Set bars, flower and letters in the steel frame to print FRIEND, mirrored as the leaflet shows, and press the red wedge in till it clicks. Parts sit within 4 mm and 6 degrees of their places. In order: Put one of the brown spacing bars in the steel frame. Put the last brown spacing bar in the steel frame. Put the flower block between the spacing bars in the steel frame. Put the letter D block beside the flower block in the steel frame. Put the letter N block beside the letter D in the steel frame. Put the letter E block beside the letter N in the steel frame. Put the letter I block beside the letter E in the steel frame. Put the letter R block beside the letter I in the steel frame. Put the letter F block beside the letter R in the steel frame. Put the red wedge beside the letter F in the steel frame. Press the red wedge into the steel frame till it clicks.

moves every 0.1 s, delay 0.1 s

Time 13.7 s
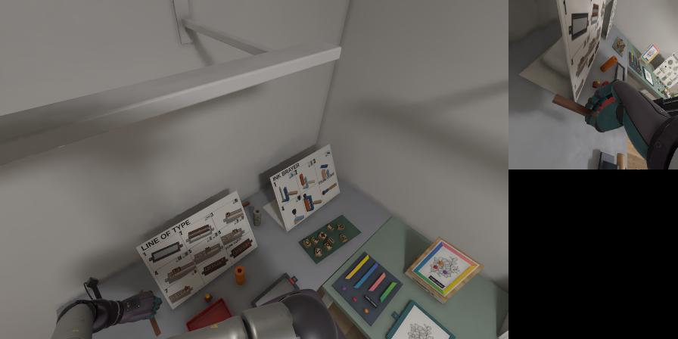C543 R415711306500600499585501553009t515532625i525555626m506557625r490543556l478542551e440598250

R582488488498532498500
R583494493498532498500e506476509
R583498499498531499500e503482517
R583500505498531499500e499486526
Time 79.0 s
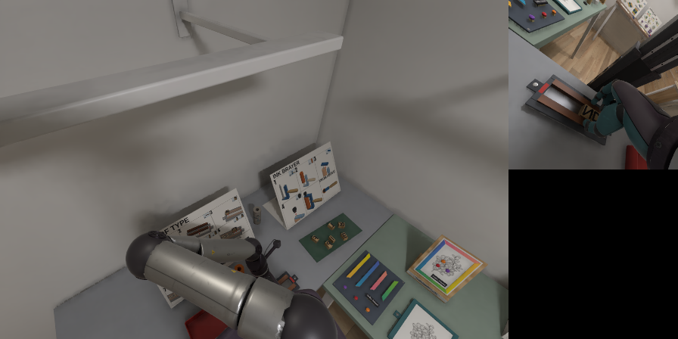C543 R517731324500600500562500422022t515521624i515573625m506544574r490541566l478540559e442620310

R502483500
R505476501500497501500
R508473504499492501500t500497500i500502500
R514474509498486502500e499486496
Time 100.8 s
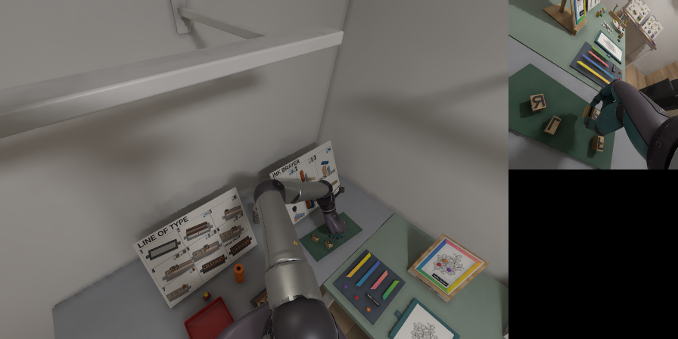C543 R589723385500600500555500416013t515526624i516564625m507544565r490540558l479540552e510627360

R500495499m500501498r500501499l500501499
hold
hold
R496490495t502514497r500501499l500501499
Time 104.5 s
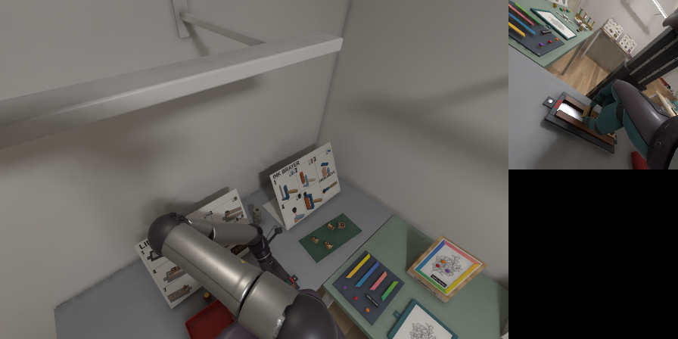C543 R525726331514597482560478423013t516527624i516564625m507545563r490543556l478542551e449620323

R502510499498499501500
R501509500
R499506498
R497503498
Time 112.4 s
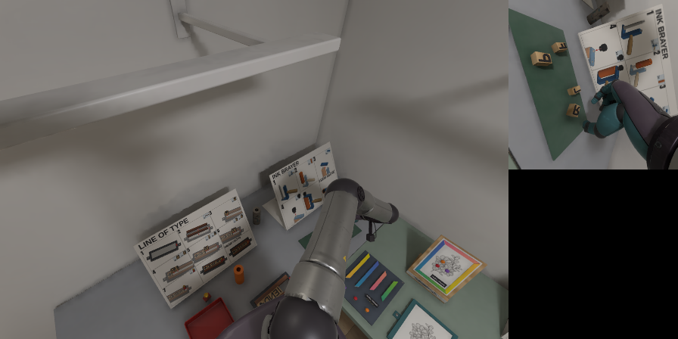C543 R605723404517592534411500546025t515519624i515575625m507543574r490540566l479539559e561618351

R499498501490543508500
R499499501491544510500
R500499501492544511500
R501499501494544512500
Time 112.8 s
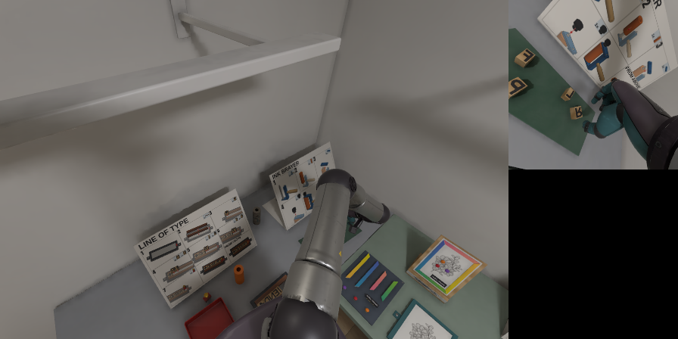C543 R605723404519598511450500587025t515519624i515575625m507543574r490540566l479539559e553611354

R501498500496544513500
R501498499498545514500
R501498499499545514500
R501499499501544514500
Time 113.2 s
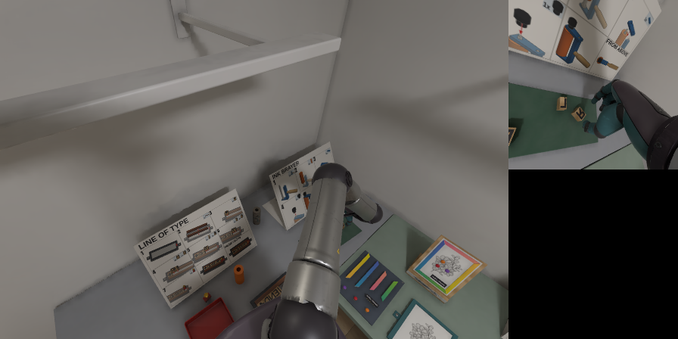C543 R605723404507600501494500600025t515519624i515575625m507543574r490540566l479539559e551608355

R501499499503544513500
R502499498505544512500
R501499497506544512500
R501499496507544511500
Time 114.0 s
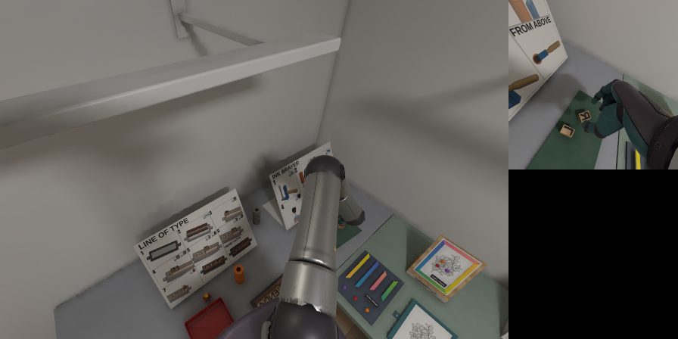C543 R605723404486596524587500549025t515519624i515575625m507543574r490540566l479539559e541603357

R498502496513543504500
R498502497512539502500
R497503497510533500500
R497503498508526499500
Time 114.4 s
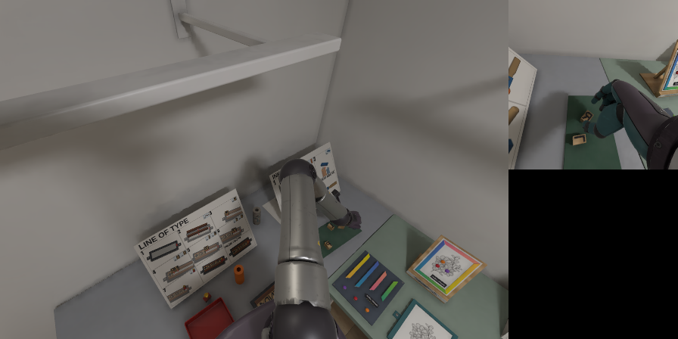C543 R605724403496592540600501508025t515519624i515575625m507543574r490540566l479539559e529608360

R498503499507520499500
R499505499505513499500
R500507499502508500500
R500506499
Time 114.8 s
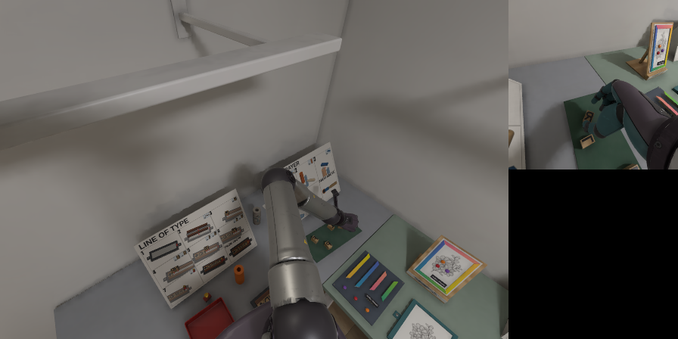C543 R605725403507588546599500485025t515519624i515575625m507543574r490540566l479539559e516617361

R500503499500501500500
hold
hold
hold
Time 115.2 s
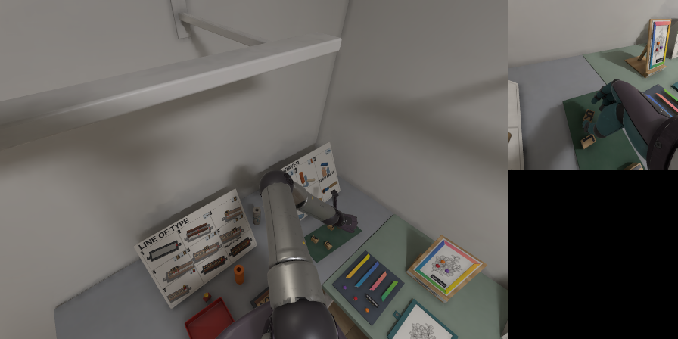C543 R605727403508588546599500483025t515519624i515575625m507543574r490540566l479539559e515620361

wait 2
R500507499500501500500
R499514498
R499518498
R499516498
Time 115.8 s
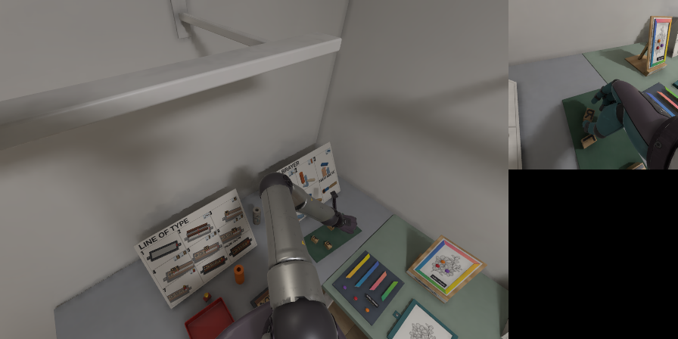C543 R605730403508588546598500483025t515519624i515575625m507543574r490540566l479539559e515622361

R500512499
R500508499
hold
R500501499
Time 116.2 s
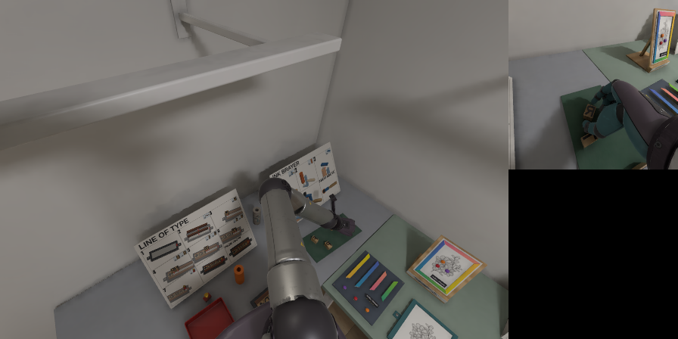C543 R605734403508588546598500483025t515519624i515575625m507543574r490540566l479539559e515627360

hold
Rt500505500i500496500
hold
Rt500505500i500496500
Rt500504500i500496500
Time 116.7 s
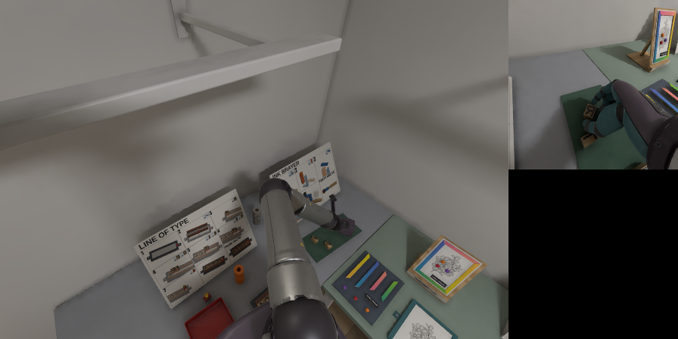C543 R605734403508588546598500483021t515522624i515572625m507543574r490540566l479539559e515628360

Rt500503500i500496500
Rt500503500i500496500
Rt500503500i500495500
Rt500504500i500495500
Rt500501500i500498500
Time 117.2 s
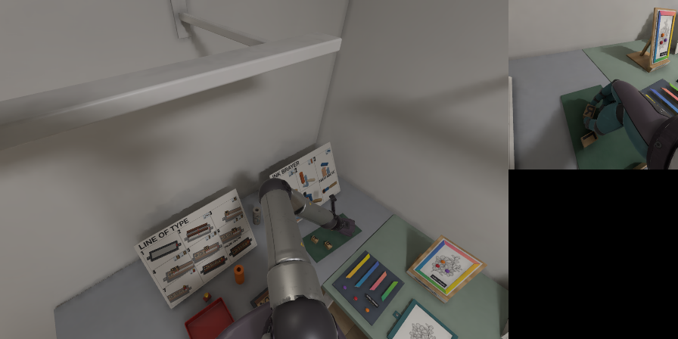C543 R605734403508588546598500483013t515526625i515567626m507543574r490540566l479539559e515627360

R500496499t501507498i501493498m500500499r500500499l500500499
R500492499t501512497i502488496m500500497r500500497l500500497
R500486499t501514496i502487496
R500481499t501515496i502486496m500500497r500500497
R500477499i501487496m500500497r500500497l501501498
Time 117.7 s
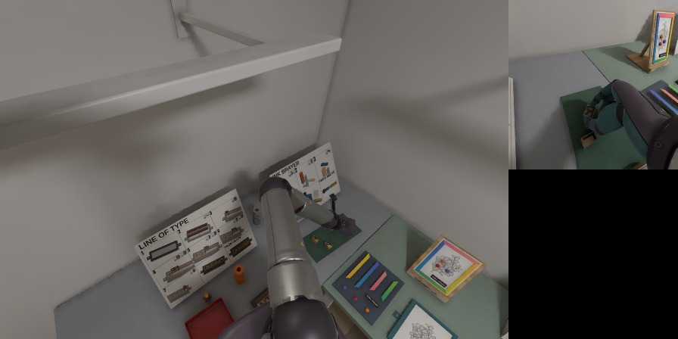C543 R605732403508588546598500483012t515527624i516565625m507543571r490540563l479539557e515625360

R500478499m500500497l501501498
R500484499m500500497r500500497l501501498
R500491499m500500497r500501497l500500498
hold
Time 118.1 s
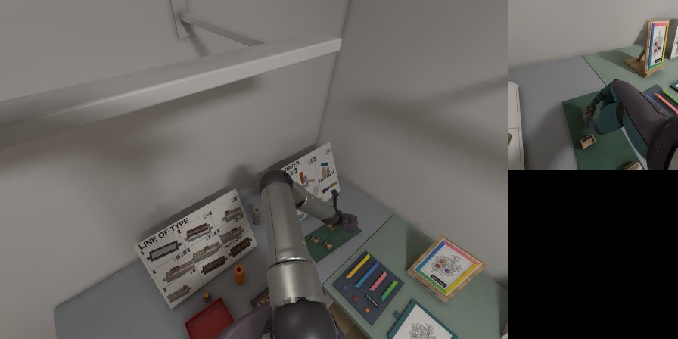C543 R605725403508588546598500483012t515527624i515565625m507543568r490540560l479540554e515618361

Rm500500497r500501497l500500498
hold
R499498499
R498492498500498500500m500501498r500501499l500501499
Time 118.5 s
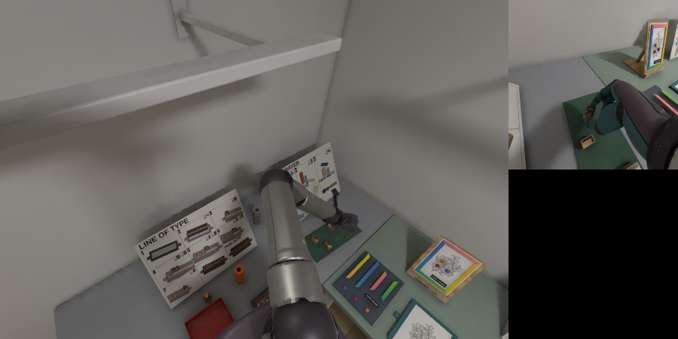C543 R605725403508588546598500483012t515527624i515565625m507543564r490541557l479541552e515618361

R496485497500494499500
R494481495500488499500
R490482493500482498500m500501500r500501499l500501499e506476499
R484483492501474498500e509476498
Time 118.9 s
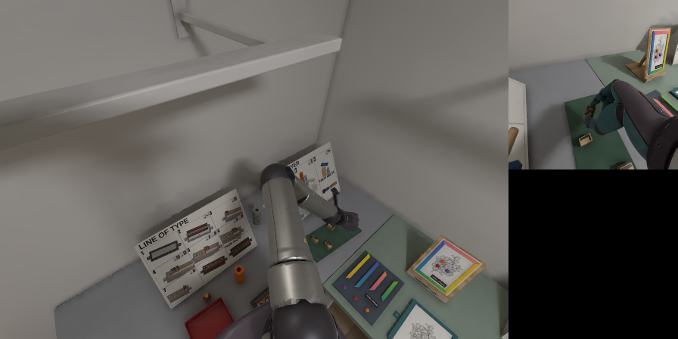C543 R603720402505589546600499491012t515527624i515565625m507544563r490542557l478541552e515613361

R477485491501468497500e509479498
R470485490501462497500e510481498
R464485490501459497500
R458487490502456497500
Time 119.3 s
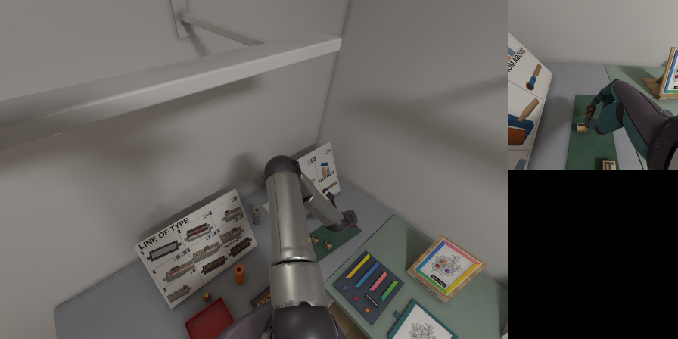C543 R595715400491588546596495528013t515528624i515565625m507545563r490542556l478542551e518606360

R452489490503455497500e502499500
R447490491503455497500e497504500
R441491492503455498500e492507501
R435492494504455498500e487507501
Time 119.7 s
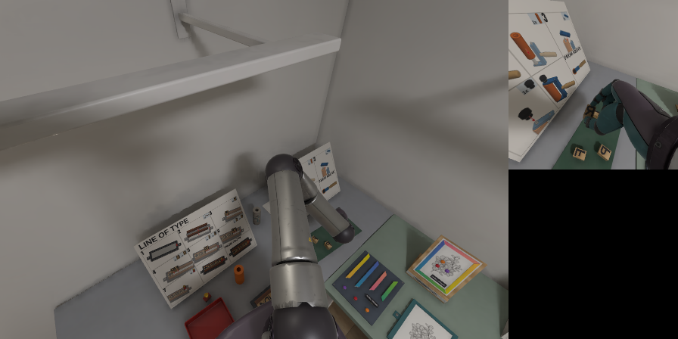C543 R578711396472588538569491572013t515528624i515565625m507545563r490542556l478542551e519604360

R431492493504455499500e484507500
R426495491504455499500e480508499
R424496487504455500500e476508499
R425495480505456500500e474508498
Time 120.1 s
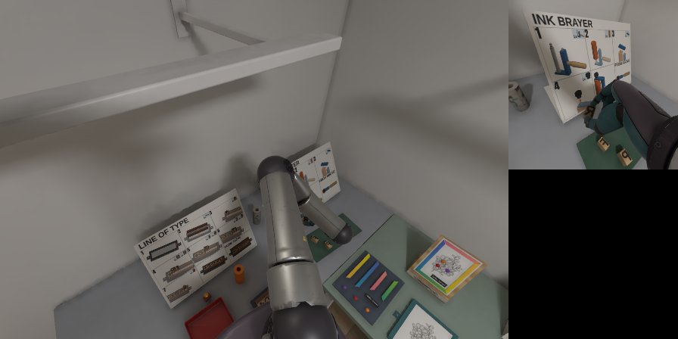C543 R550709393457588520517486598012t515528624i515565625m507545563r490542556l478542551e511606360

R429496471504457501500e472509497
R438497457504460501500e475511497
R449498445503463502500e478515497
R466500433503469502500e491513500
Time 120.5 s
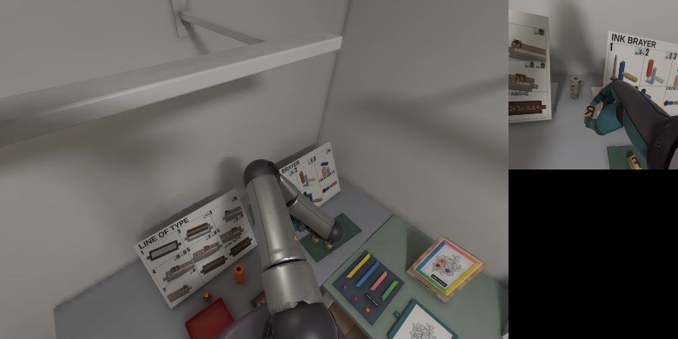C543 R530708382451587504475482595012t515528624i515565625m507545563r490542556l478542551e504608359

R482505427502474502500e514507503
R497509423502480501500e542496507
R506515423501484501500e561498507
R512521428501487501500e567506505
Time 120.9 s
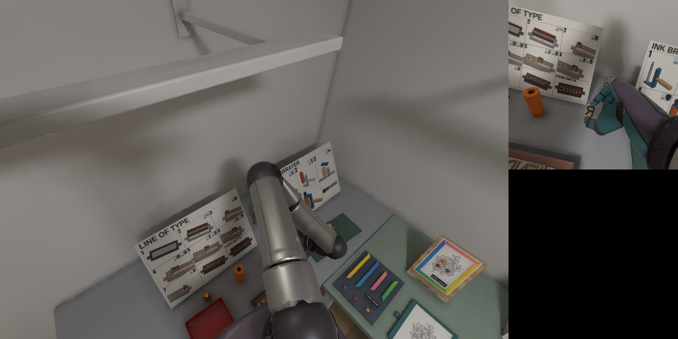C543 R524710357451587492449479583012t515528624i515565625m507545563r490542556l478542551e506611359

R514528436500490501500e561521502
R513533450500493501500
R510534465
R506531480
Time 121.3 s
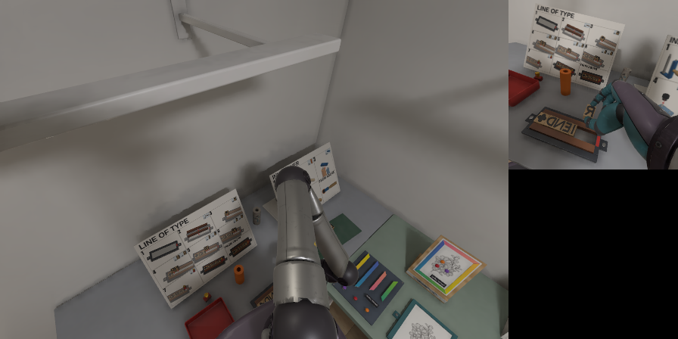C543 R528719337450586487441477577012t515528624i515565625m507545563r490542556l478542551e526616361

R503524490
R502514496
hold
hold
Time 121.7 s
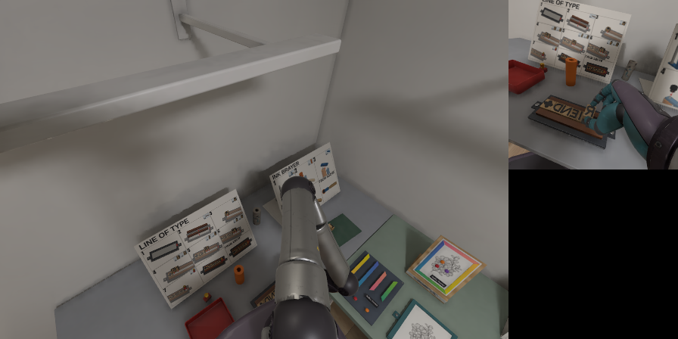C543 R529727333450586486440477577012t515528624i515565625m507545563r490542556l478542551e531625360

hold
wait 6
Rt500514496r499501500
R500500499
hold
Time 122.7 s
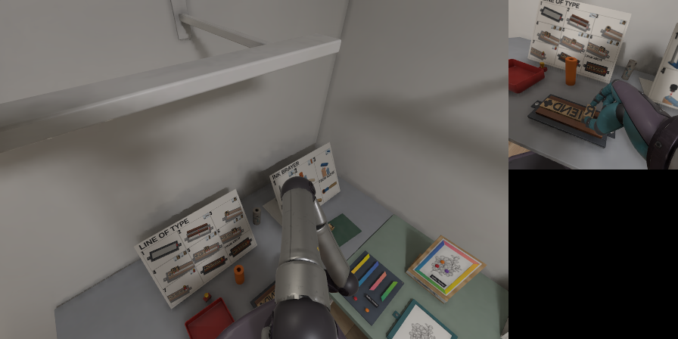C543 R529727333451586486440478577012t514528624i515565625m507545563r490543556l478542551e531625360

hold
R500504499501501497500
R499507498502501494500
R499509498
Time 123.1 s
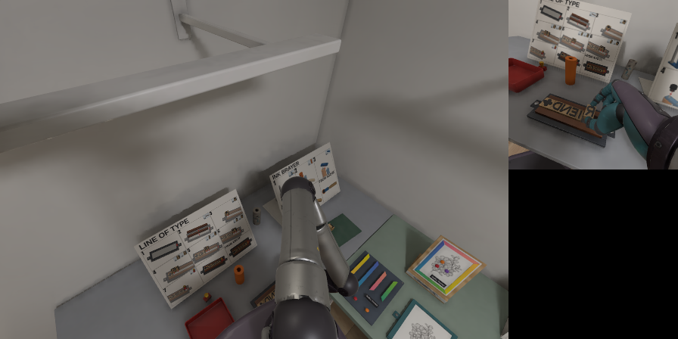C543 R529729333453587488440479577012t514528624i515565625m507545563r489543556l478542551e531626360

R499509498501501497500
R498506498
R497503496
R498501496
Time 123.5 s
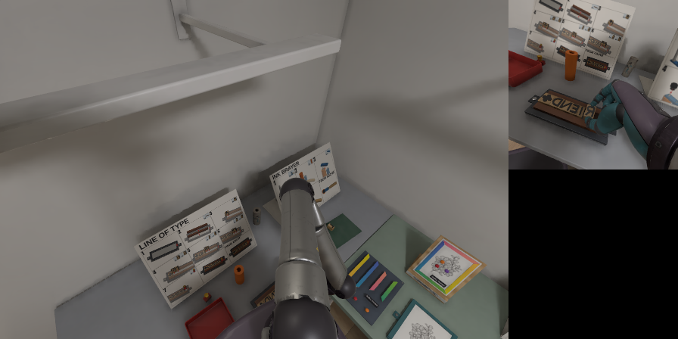C543 R529731333455589489440480577012t514528624i515565625m507545563r489543556l478542551e531627360

R499500496499500499500
R499500498495500496500
R498501501491500493500
R497503503487500490500
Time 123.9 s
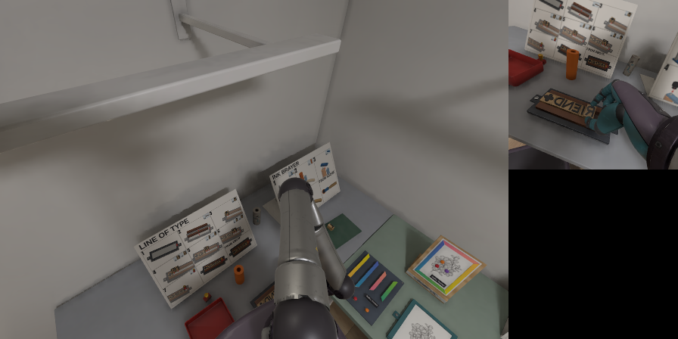C543 R528731332457589486440483578012t514528624i515565625m507545563r489543556l478542551e530627360

R496505504486500489500
R497505503489500491500
R498504501t502510498i502490498
Rt501504499i501497499
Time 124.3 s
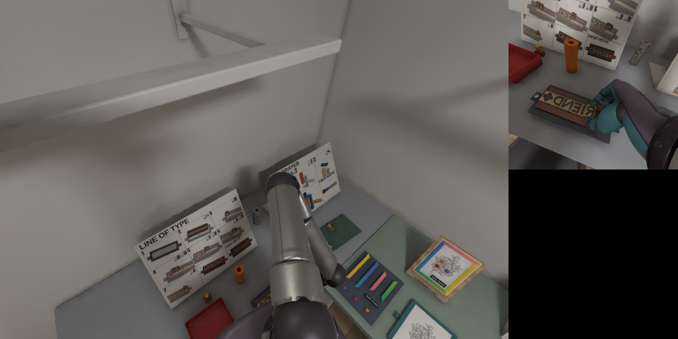C543 R528733333467590473439502579012t514528624i515565625m507545563r489543556l478542551e520622361

R500500499t500499500i500501500
R500500499t499497500i499504500
Rt499496500i499505500
hold
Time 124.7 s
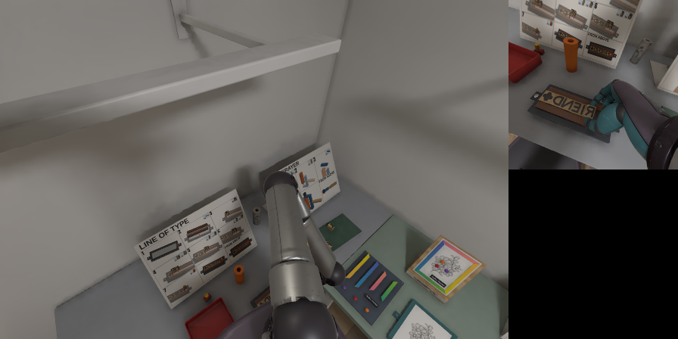C543 R528733333468591472439503579016t514525624i515567625m507545563r489543556l478542551e518621361

Rt500497500i500504501
Ri500504501
hold
R500499499i500504500
R500497499i500504500
hold
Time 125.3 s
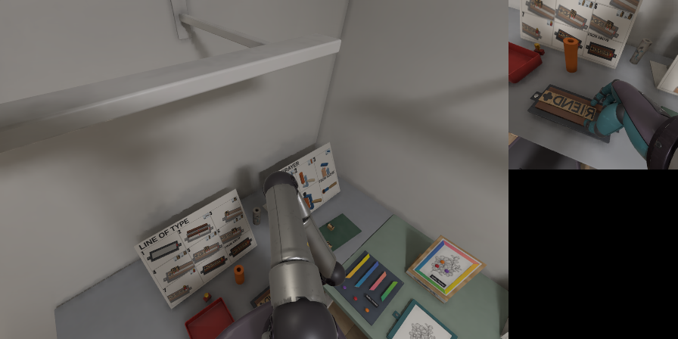C543 R528733333468591472439503579021t514522624i515570625m507545563r489543556l478542551e518621361

Ri500501500m500499503r500498502l500499502
Rt501500500i500499500m500499506r501497504l500499503
Ri500499500r500498507l500499504
Rt501499500m499500506r500499506l501498506
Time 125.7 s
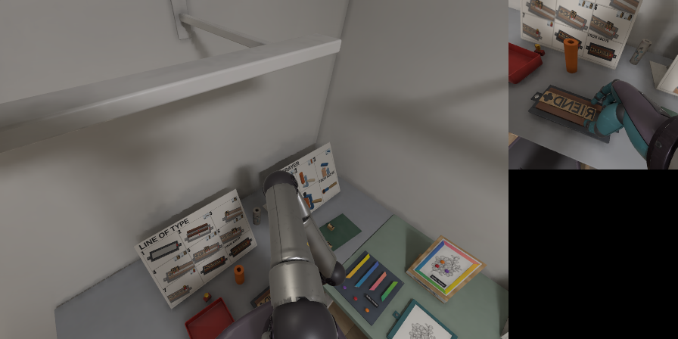C543 R528732333468591472439503579022t514522624i515573625m507544566r490541558l478541552e518620361

R500498499m499500505
R500490499m499499505r500500502l500499502
R500482499500499500500r500500502l500500502
R502477501501496500500m500500502r500500502e489482500
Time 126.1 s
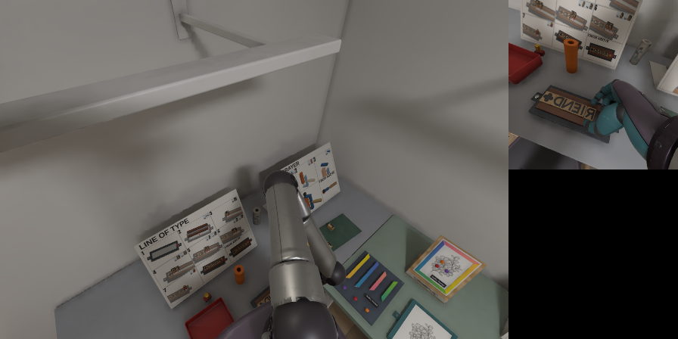C543 R528732333468591472439503579022t515521624i515572625m506544573r490540564l478539558e518620361

R503477503501491499500t501497500i500503500
R505479507502484499500t500497500
R507481510502477498500
R510485514503470498500l501499500
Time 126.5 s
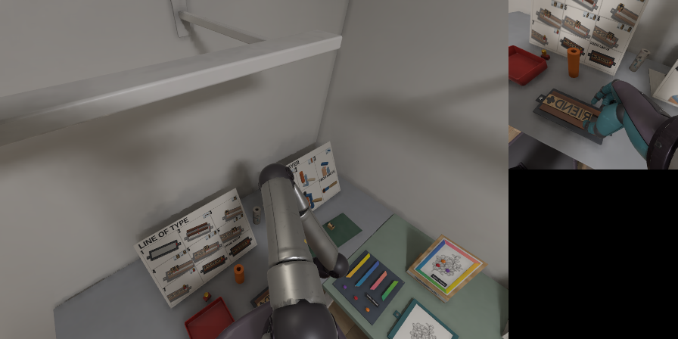C543 R528723334471591471432502574025t515519624i515574625m506543574r490540566l478540559e514612361

R512488518504464497500
R514491521505459498500
R516492523506455498500e474504496
R518494524506454499500
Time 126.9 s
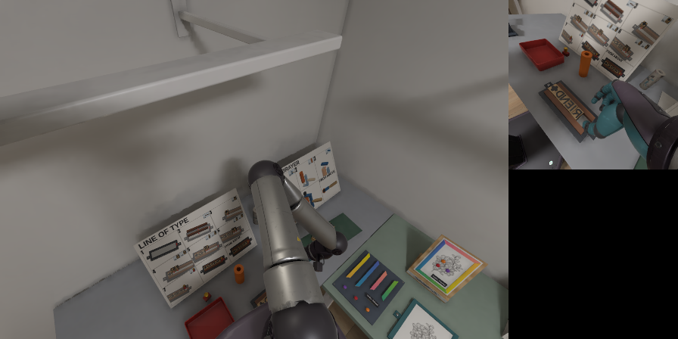C543 R533718340487593467409502542026t515518624i515575625m506544574r490540566l479539559e506609359

R519496525506453500500
R520499525506454501500
R521499526506454501500
R522499525506454502500
